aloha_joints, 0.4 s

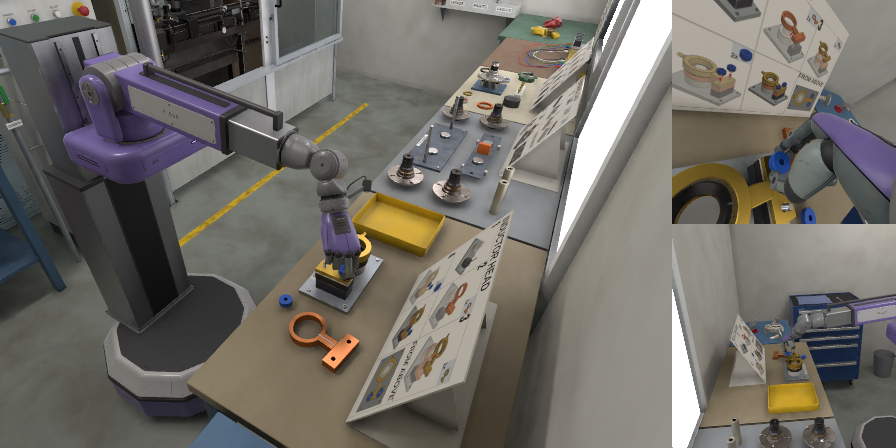R joints -3 85 111 -29 -61 54, 727 -37 953, -2 0 -100, 74 -67 -1, 21, tips 15 28 121, 24 65 123, 6 65 122, -8 29 69, -16 30 59. Torso joints 712. Camera 1012 -617 1594, -37 69 -62, 86 51 4
[-0.046, 1.475, 0.111, -0.510, -1.062, 0.941, 0.23, 0.015, 0.028, 0.121, 0.024, 0.065, 0.123, 0.006, 0.065, 0.122, -0.008, 0.029, 0.069, -0.016, 0.030, 0.059, 0.712]

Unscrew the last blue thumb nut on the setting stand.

[0.126, 1.472, 0.097, 0.245, -0.867, -0.418, 0.07, 0.017, 0.046, 0.115, 0.022, 0.052, 0.120, 0.006, 0.060, 0.120, -0.008, 0.028, 0.065, -0.016, 0.030, 0.058, 0.711]
